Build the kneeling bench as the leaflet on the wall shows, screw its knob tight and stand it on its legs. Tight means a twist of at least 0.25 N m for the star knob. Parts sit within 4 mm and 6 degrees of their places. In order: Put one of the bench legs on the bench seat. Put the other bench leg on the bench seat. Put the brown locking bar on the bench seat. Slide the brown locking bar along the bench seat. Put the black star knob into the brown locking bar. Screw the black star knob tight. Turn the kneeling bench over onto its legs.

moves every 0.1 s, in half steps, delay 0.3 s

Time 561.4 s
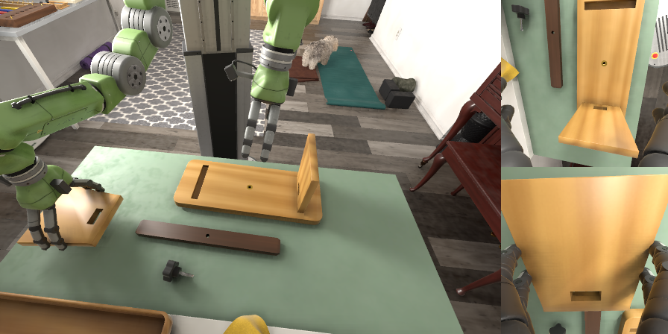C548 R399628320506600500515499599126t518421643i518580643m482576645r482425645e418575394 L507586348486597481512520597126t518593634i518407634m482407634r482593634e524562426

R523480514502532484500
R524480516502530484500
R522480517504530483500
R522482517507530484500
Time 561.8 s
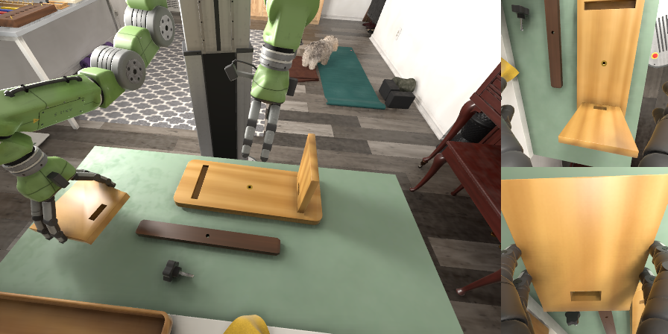C548 R404624323517599499537494593126t518421643i518580643m482576645r482425645e418572396 L507586348486597481512520597126t518593634i518407634m482407634r482593634e524562426

R523480514509530484500
R523480514510530483500
R523480514510528483500
R523482514510528483500
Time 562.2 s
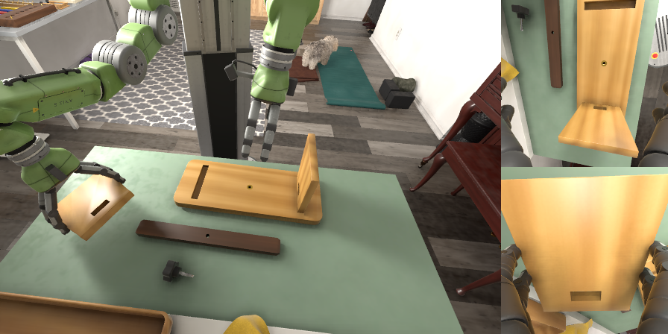C548 R409621326528596497556487582126t518421643i518580643m482576645r482425645e418571400 L507586348486597481512520597126t518593634i518407634m482407634r482593634e524562426

R524482516510528483500
R522482517510528483500
R522484517510528483500
R524484516512528482500
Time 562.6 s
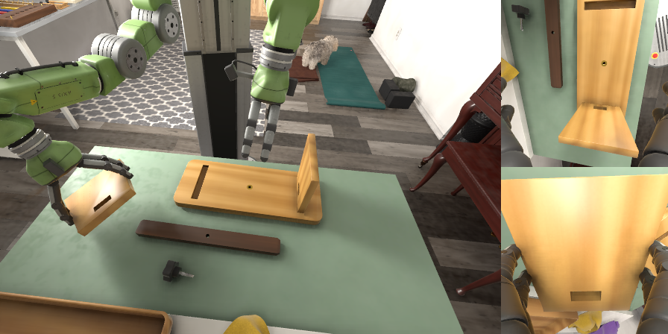C548 R414617329539592496570473566126t518421643i518580643m482576645r482425645e418568403 L507586348486597481512520597126t518593634i518407634m482407634r482593634e524562426

R523486514515528483500
R523488514517526483500
R524488516517524483500
R524488516517524483500
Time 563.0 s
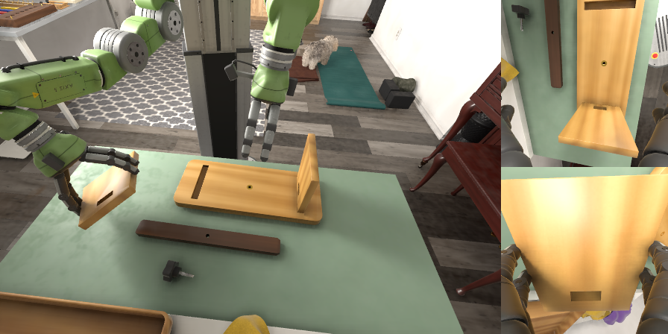C548 R419614332549587494578459547126t518421643i518580643m482576645r482425645e418565406 L507586348486597481512520597126t518593634i518407634m482407634r482593634e524562426

R524488516517524483500
R524488516517524483500
R524490516517524483500e503508512
R524492516519524482500
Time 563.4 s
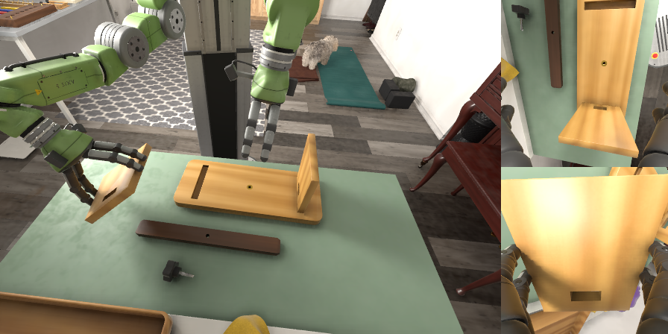C548 R424612334558581494579445526126t518421643i518580643m482576645r482425645e419563409 L507586348486597481512520597126t518593634i518407634m482407634r482593634e524562426

R523492514519524482500
R523490514519522482500
R524492516522520480500
R524490516522520480500
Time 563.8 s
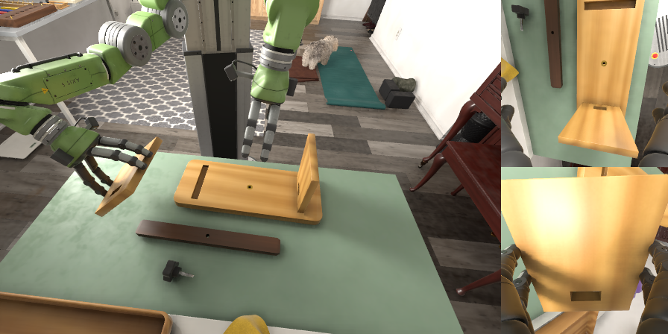C548 R429610337567574493574433503126t518421643i518580643m482576645r482425645e420564412 L507586348485597481512520597126t518593634i518407634m482407634r482593634e524562426

R524492516523520482500t500533507i500444507r500559504
R524494516523518482500
R523494514522518480500
R523494514522518480500
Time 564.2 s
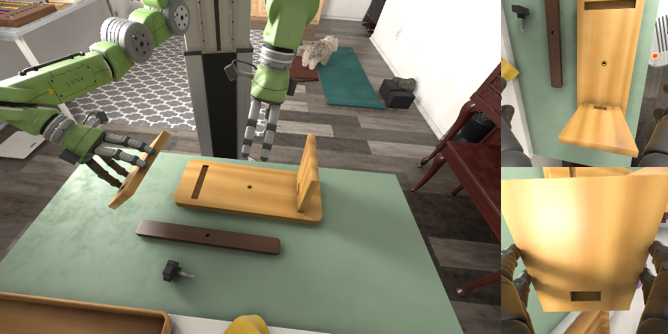C548 R434608340575565492563425481126t518421643i518580643m482576645r482425645e420562415 L507586348486597481512520597126t518593634i518407634m482407634r482593634e524562426

R522494517523518482500
R522496517523518482500
R524498516525516481500
R524498516525514481500
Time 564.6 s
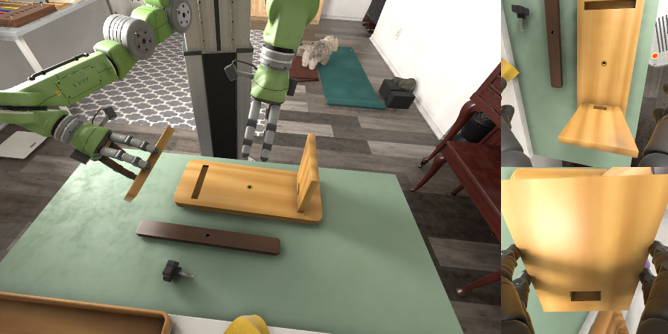C548 R439607343582556491548422459126t518420643i518580643m482576645r482425645e421562417 L507586348486597481512520597126t518593634i518407634m482407634r482593634e524562426

R524498516527512481500
R523498514527512481500
R525498514527512481500
R525500514527512481500
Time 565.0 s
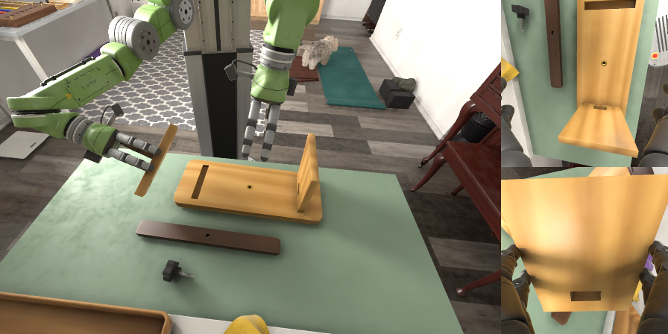C548 R444607346588546490532426440126t518420643i518580643m482576645r482425645e423563420 L507586348486597481512520597126t518593634i518407634m482407634r482593634e524562426

R524500516527512481500
R522498517527512481500
R524500516527510481500
R526500516527508481500
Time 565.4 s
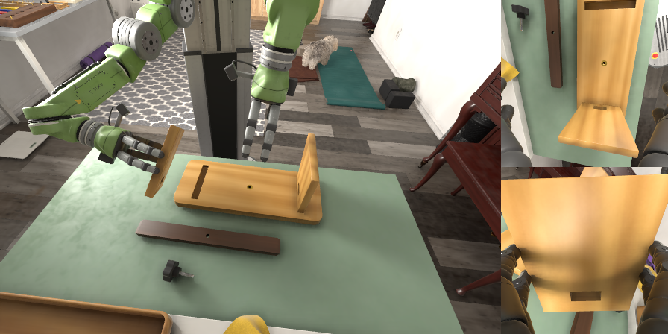C548 R449607348592537490518436426126t518420643i518580643m482576645r482425645e424564422 L507586348486597481512520597126t518593634i518407634m482407634r482593634e524562426

R526502517527506481500
R529502519529504480500
R531504518529504480500
R531506518529504480500
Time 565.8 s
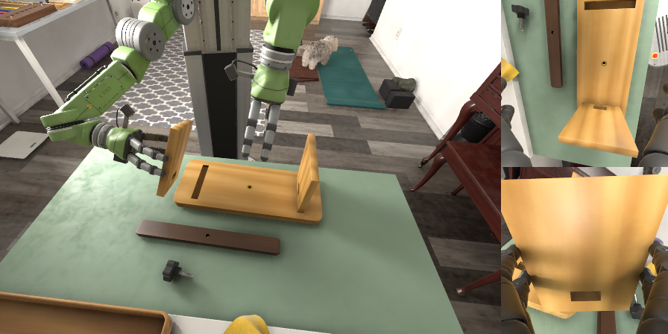C548 R455607351596525488501453412126t518420643i518580643m482576645r482425645e425565424 L507586348485597481512520597126t518593634i518407634m482407634r482593634e524562426

R527508519529504480500
R524508516529504480500
R519510514529502480500
R513510510525502481500
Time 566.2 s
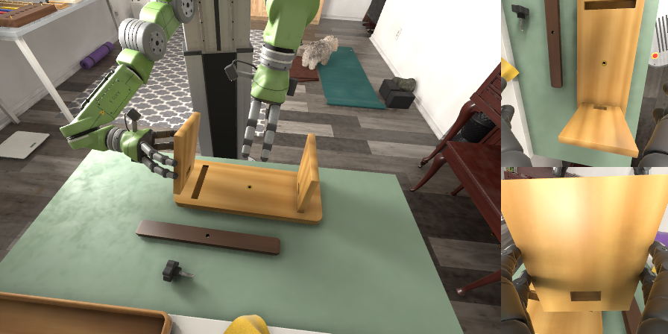C548 R461608354599512489493474404126t518421643i518580643m482576645r482425645e426566425 L507586348485597481512520597126t518593634i518407634m482407634r482593634e524562426

R507512506517502489500
R503512503509502494500
R501516502
R501520504
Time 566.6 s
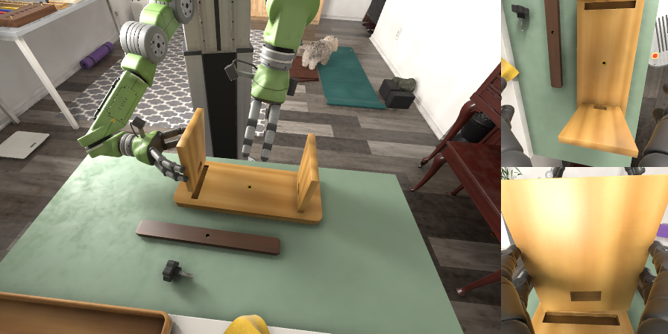C548 R465610357599500488488496401126t518421643i518580643m482576645r482425645e426567425 L507586348485597481512520597126t518593634i518407634m482407634r482593634e524562426

R501516502
R501514502
R501508502
R501504502
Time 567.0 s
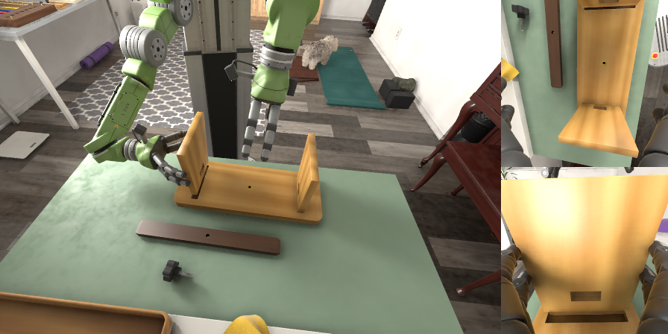C548 R465614357599498487487500401126t518421643i518580643m482576645r482425645e426570423 L507586348485597481512521597126t518593634i518407634m482407634r482593634e524562426

hold
hold
hold
R500500504
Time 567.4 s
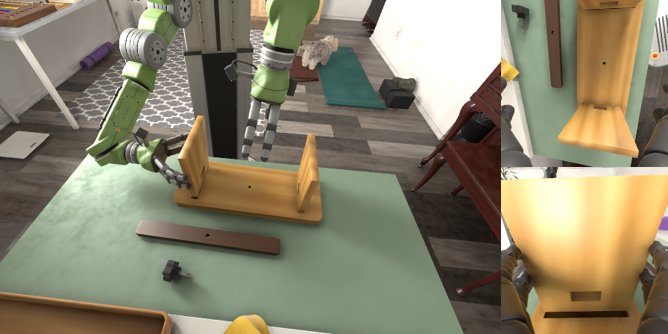C548 R466616357599498488488500401126t518421643i518580643m482576645r482425645e426571423 L507586348485597481512520597126t518593634i518407634m482407634r482593634e524562426

R500504504e501508502
R499506503
R499504503
R499502503i500445507r500560504
hold
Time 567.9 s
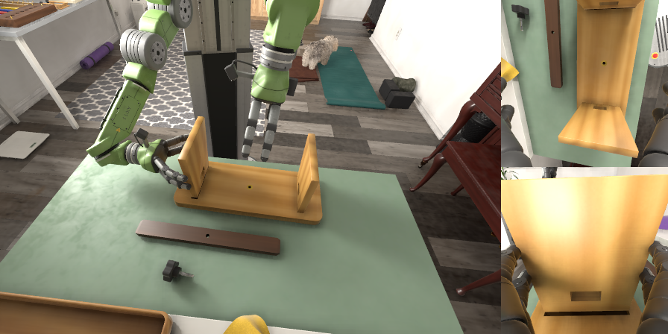C548 R465617357599499487487500401126t518421643i518580643m482576645r482425645e426572423 L507586348486597481512520597126t518593634i518407634m482407634r482593634e524562426

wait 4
R501500502
hold
R499500503
R499500503
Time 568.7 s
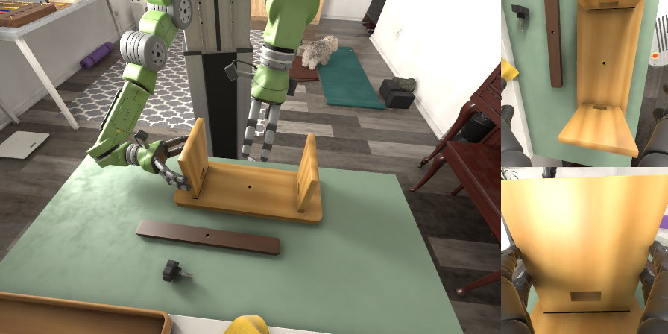C548 R465618357599499487487500401126t518421643i518580643m482576645r482425645e425572423 L507586348485597481512520597126t518593634i518407634m482407634r482593634e524562426

R501502502
R501502502
R501502504
R501502502
